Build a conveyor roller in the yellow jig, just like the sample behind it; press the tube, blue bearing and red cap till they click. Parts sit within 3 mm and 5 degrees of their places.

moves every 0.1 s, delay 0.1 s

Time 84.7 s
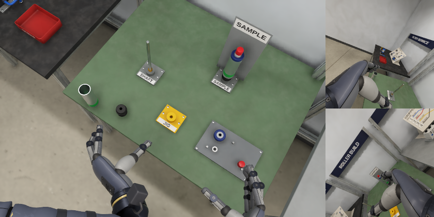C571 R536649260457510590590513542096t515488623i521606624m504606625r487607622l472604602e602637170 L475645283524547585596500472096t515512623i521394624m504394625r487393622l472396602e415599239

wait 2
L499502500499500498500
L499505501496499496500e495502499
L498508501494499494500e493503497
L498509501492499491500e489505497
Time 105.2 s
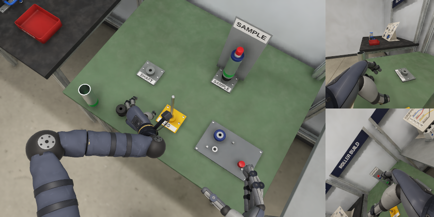C571 R536649260457510590590513542096t515488623i521606624m504606625r487607622l472604602e602638170 L479731334518577561586519452075t515498625i524408625m506408626r490460566l479461560e422667282

L486507492503489494500t501510498i500491499m500490500e487530491
L485507493503490495500e487535488
L485506493503490495500e487535486
L482506493503490495500e486533484
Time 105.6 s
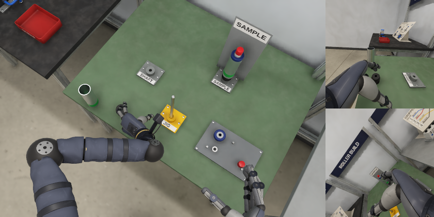C571 R536649260457510590590513542096t515488623i521606624m504606625r487607622l472604602e602638170 L473733331514573567594512468096t515511624i524395625m506395626r490460566l479461560e417679278

L480506493504489494500e486531482
L478506493504489494500e486531480
L475509492504489494500e485531476
L473514492503490495500e485530474
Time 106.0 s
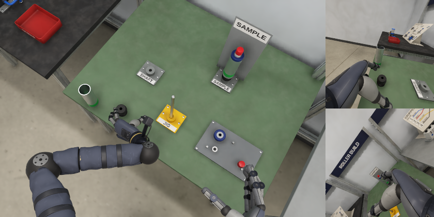C571 R536649260457510590590513542096t515488623i521606624m504606625r487607622l472604602e602638170 L465736328508568573599505484096t515513623i524394624m506394626r490460566l479461560e411692271

L475514495502493497500e487521478
L482511498501496498500e491513485
L491506500501498499500
hold
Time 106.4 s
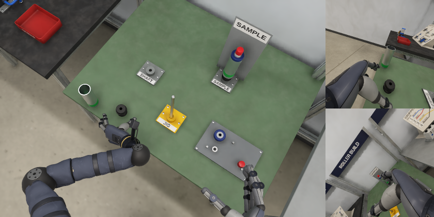C571 R535649260457510590590513542096t515488623i521606624m504606625r487607622l472604602e602638170 L455741326505566575600500494096t515513623i524394624m506394626r490460566l479461560e405701262

hold
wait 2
Li498500500m500507500
Li496500500m499531495
Li493500499m499554475
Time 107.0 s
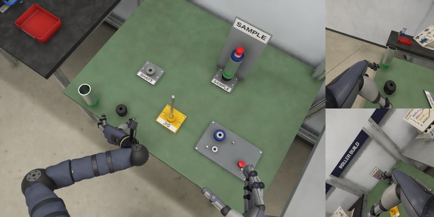C571 R536649260457510590590513542096t515488623i521606624m504606625r487607622l472604602e602638170 L454742326504565576600500495096t515513623i524394624m506395626r490460566l479461560e405702261

Li493500499m500551458
Li497499499m500529459
Li498497499m500508478
Lm501501490
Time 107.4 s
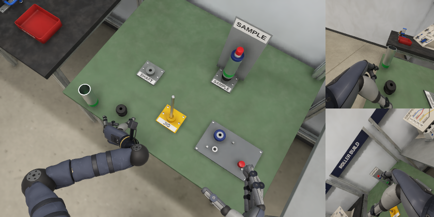C571 R536649260457510590590513542096t515488623i521606624m504606625r487607622l472604602e602638170 L454742326504565576600500495071t515513623i516398625m506456582r490460566l479461560e405702261

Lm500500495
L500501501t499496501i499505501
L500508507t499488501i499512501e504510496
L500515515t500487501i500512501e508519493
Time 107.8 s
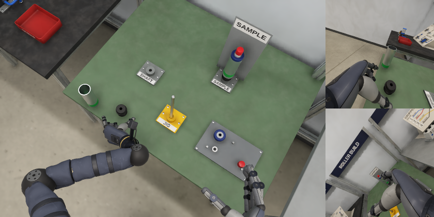C571 R536649260457510590590513542096t515488623i521606624m504606625r487607622l472604602e602638170 L454742326504565576600500495070t515512623i516397625m506456575r490460566l479461560e405702261

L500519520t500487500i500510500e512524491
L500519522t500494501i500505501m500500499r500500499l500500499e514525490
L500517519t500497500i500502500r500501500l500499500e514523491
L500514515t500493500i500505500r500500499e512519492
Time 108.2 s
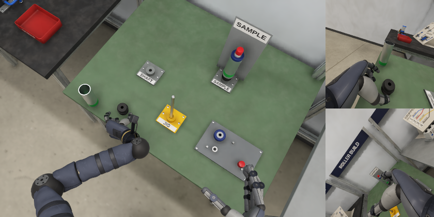C571 R536649260457510590590513542096t515488623i521606624m504606625r487607622l472604602e602637170 L454749334504566575600500495048t515496624i515411626m506456575r490460566l479461560e410711258

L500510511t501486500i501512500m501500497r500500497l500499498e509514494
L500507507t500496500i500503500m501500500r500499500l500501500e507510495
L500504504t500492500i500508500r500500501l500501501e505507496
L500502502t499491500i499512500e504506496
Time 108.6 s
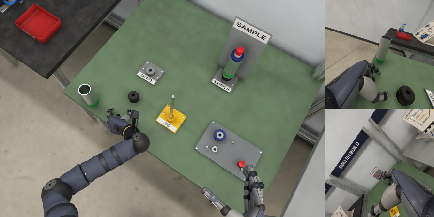C571 R536649260457510590590513542096t515488623i521606624m504606625r487607622l472604602e602638170 L454754339504565575600500495034t516486625i516419626m506456573r490460564l479461558e414717255

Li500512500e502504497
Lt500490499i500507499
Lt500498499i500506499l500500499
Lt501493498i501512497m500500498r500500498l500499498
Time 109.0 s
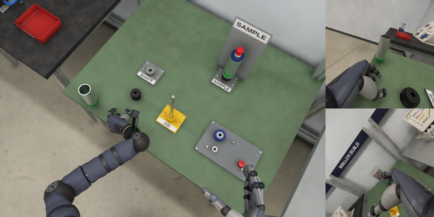C571 R536649260457510590590513542096t515488623i521606624m504606625r487607622l472604602e602638170 L454754340504565576600500495019t515477625i515430626m507456574r490460566l479461560e415719254

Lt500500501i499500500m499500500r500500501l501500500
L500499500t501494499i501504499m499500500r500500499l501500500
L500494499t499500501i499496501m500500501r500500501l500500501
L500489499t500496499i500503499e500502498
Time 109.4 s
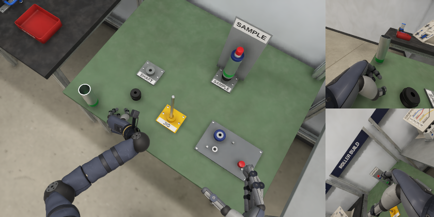C571 R536649260457510590590513542096t515488623i521606624m504606625r487607622l472604602e602638170 L454754340504565576600500495012t515473624i515436625m506456573r490460566l479461559e415719254

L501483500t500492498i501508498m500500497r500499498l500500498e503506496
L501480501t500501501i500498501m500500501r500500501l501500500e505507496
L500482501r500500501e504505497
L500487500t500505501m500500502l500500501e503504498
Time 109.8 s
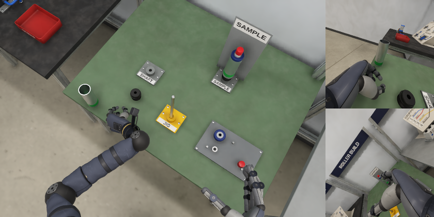C571 R536649260457510590590513542096t515488623i521606624m504606625r487607622l472604602e602638170 L454748340504565575600500495004t515467623i516441624m506456572r490459565l479461558e416721253

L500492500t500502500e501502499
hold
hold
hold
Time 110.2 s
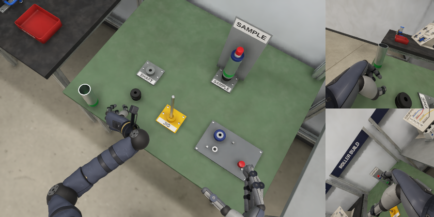C571 R536649260457510590590513542096t515488623i521606624m504606625r487607622l472604602e602638170 L454744340504565576600500495012t515473624i515435625m506456574r490460566l479461559e416722252

hold
L501499502500504500500t500504500i500496500
L502497504500508500500
L502495506501512500500t500511500i500488500
L503495506501516500500t500503500i499496500
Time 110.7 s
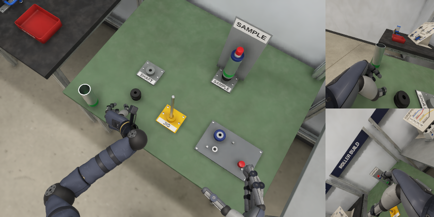C571 R536649260457510590590513542096t515488623i521606624m504606625r487607622l472604602e602638170 L455743341510565575599500487018t515476624i516431625m506456574r490460566l479461559e415721252

L503496507501518500500t500509500i499491500
L503496507501519499500t500514500i500486500e475480496
L503497507501519499500e475478497
L504497507501518500500
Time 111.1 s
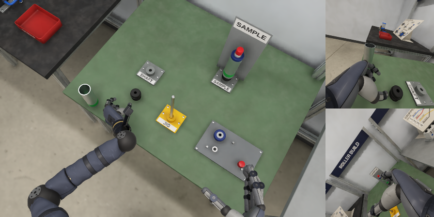C571 R536649260457510590590513542096t515488623i521606624m504606625r487607622l472604602e602638170 L457742344530564571592500461038t515489625i515416626m506456574r490460566l479461559e405714250

L504499507500516500500
L503500507500513499500
L502502505500510499500
L502502504501507500500
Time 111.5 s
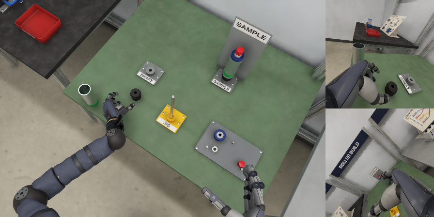C571 R536649260457510590590513542096t515488623i521606624m504606625r487607622l472604602e602638170 L459741347545563563582500442046t515495624i515412626m506456574r490460566l479461559e398707250

hold
L500500500500501500500
L500500500
hold
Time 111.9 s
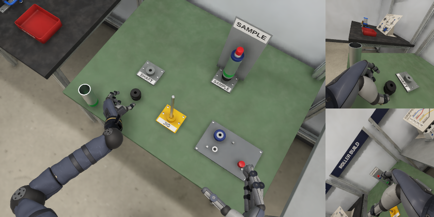C571 R536649260457510590590513542096t515488623i521606624m504606625r487607622l472604602e602638170 L460742347548563561579500438046t515495624i515412626m506456574r490460566l479461559e397706249

hold
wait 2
L505507506
L510514512e515510508
L514519516
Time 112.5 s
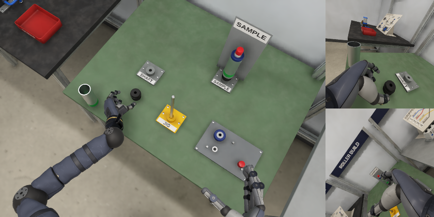C571 R536649259457510590590513542096t515488623i521606624m504606625r487607622l472604602e602638170 L462745350548563561579500439046t515495624i515412626m506456574r490460566l479461559e400708251

L514519517
L512517515
L509513513
L506510509
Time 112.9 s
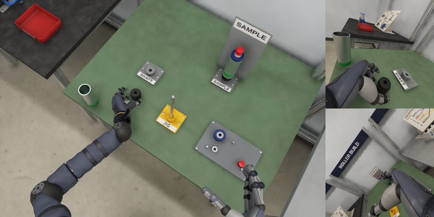C571 R536649260457510590590513542096t515488623i521606624m504606625r487607622l472604602e602638170 L466752356548563561579500438046t515495624i515412626m506456574r490460566l479461559e407713253

L504506506t500496500i500503500
L502503503t500488500i500511500
L501501501i500511500
Lt500489500i500511500
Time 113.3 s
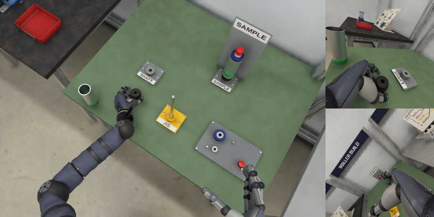C571 R536649260457510590590513542096t515488623i521606624m504606625r487607622l472604602e602638170 L468754359548563561579500439032t515485624i515421626m506456574r490460566l479461559e411716254

L500500500t500491500i500512500
Lt500492500i500508500
Lt500502500i500502500
Lt501494499i501508498m500500499r500500499l500500499
L500499500t501486497i502516496m500500497r500500497l501500497
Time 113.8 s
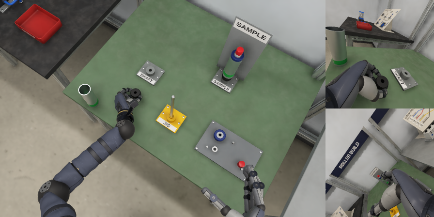C571 R536649260457510590590513542096t515488623i521606624m504606625r487607622l472604602e602638170 L468754359548563561579500439024t515481625i515427626m506456574r490460566l479461559e412716254

L500495500t501480495i502519494
L499489500i502518495m500500497r500500497l501499497
L499483499t502478495i502520495m500500497r500500497l501500497e493490504
L500480499m500500497l500500498e492488505
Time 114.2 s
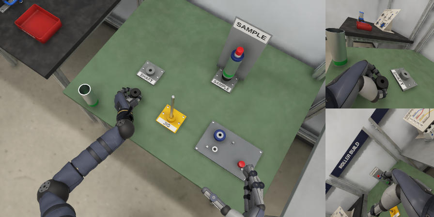C571 R536649260457510590590513542096t515488623i521606624m504606625r487607622l472604602e602638170 L468752359548563561579500439023t514480624i515429625m506456571r490460563l479461556e411715255

L501481500m500500497r500500497l500500498
L501485501
L500492500t502480495i503521494m500500497r499500497l500499498
hold
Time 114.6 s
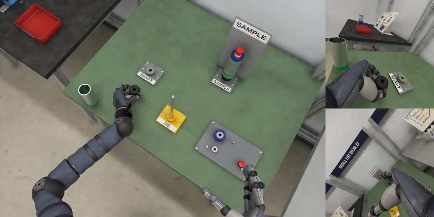C571 R536649260457510590590513542096t515488623i521606624m504606625r487607622l472604602e602638170 L468745359548563561579500439022t514480624i514429625m507456567r491460560l479460554e409711256

Lm500500497r500499498l500499498
hold
L501498500
L504488498500501500500m500499499r499499499l500499499
L507476495500502500500
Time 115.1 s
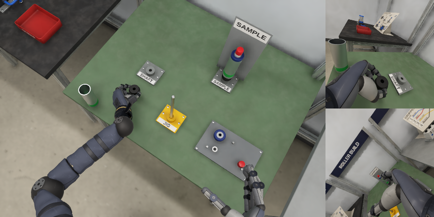C571 R536649260457510590590513542096t515488623i521606624m504606625r487607622l472604602e602638170 L468744358548563561579500439022t514480624i514429625m507456564r490459557l479459551e408711257

L511463492500503500500e493485507
L516455490500505500500r500498499e493481510
L519449488500506500500e495479511
L519447486500506500500e497480511
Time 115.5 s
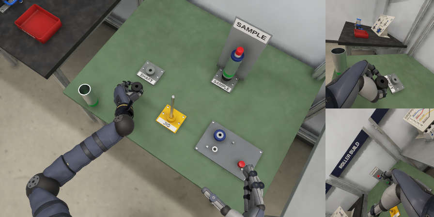C571 R536649260457510590590513542096t515488623i521606624m504606625r487607622l472604602e602638170 L473730356550563559576500435023t514480624i514429625m507455563r490458556l478458551e406706259

L519447486500506500500e500481512
L521450486500506500500e503484513
L524452484500506500500e508487514
L527456481500506500500e513492514
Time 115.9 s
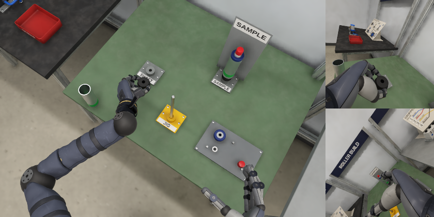C571 R536649260457510590590513542096t515488623i521606624m504606625r487607622l472604602e602638170 L481708349555563555570500429023t514480624i514429625m507455563r490457556l478458551e406698264

L531460478500506500500e520497515
L534467476500506500500e526502515
L535477476500505500500e529506514
L533486477500504500500e528508511
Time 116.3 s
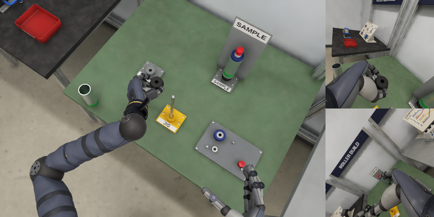C571 R536649260457510590590513542096t515488623i521606624m504606625r487607622l472604602e602637170 L494691340559563550564500423023t514480624i514429625m507455563r490457556l478458551e414696271

L526495482500503500500e521508507
L518501487e514505504
L509507493500501499500e505505500
L503509498
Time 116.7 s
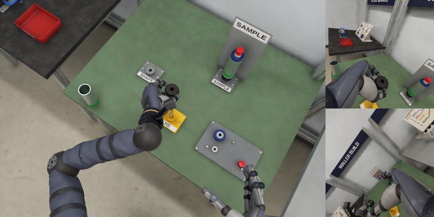C571 R536649260457510590590513542096t515488623i521606624m504606625r487607622l472604602e602638170 L505688332561564547561500421023t514480624i514429625m507455563r490457556l478458551e424699274

L500507500500501500500
hold
L499500500
hold
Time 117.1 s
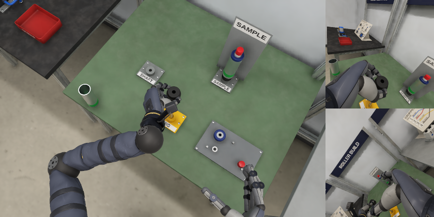C571 R536649260457510590590513542096t515488623i521606624m504606625r487607622l472604602e602638170 L506691332562563546560500420023t514480624i514429625m507455563r490457556l478458551e423700273

hold
Lt501479495
hold
hold
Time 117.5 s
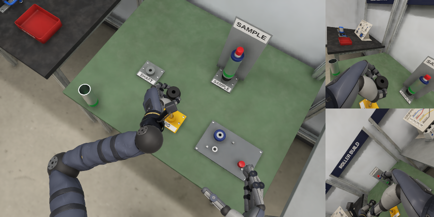C571 R536649260457510590590513542096t515488623i521606624m504606625r487607622l472604602e602638170 L506691332562563546560500420023t514480624i514429625m507455563r490457556l478458551e423700273

L500500500
L500500501
L500501501
hold
L500502500
